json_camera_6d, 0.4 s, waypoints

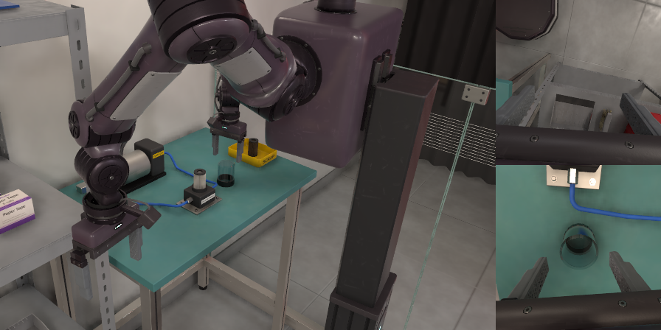R -68 -34 1577, -6 88 47, -88 -27 39, 78. L -237 186 835, -6 88 47, -50 39 -78, 110. Base. Camera 831, 6 -88 -47
{"right": {"position": [-0.068, -0.034, 1.577], "rotation": [-0.473, 0.393, -0.788, -0.879, -0.271, 0.393], "gripper": 0.078}, "left": {"position": [-0.237, 0.186, 0.835], "rotation": [0.866, 0.281, -0.415, -0.497, 0.386, -0.777], "gripper": 0.110}, "base": [0.000, 0.000, 0.000]}

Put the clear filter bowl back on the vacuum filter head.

{"right": {"position": [-0.073, 0.028, 1.611], "rotation": [-0.472, 0.393, -0.789, -0.879, -0.270, 0.392], "gripper": 0.078}, "left": {"position": [-0.237, 0.186, 0.835], "rotation": [0.866, 0.281, -0.414, -0.497, 0.386, -0.777], "gripper": 0.110}, "base": [0.000, 0.000, 0.000]}
